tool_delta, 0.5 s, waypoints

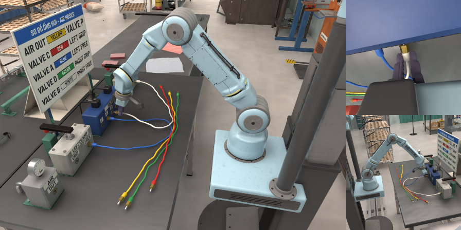R -237 639 928, -23 97 5, 20 0 98, 13. Base. Camera 692, 0 58 82, 100 0 0

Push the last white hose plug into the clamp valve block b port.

R522499505500500500487 B500500500
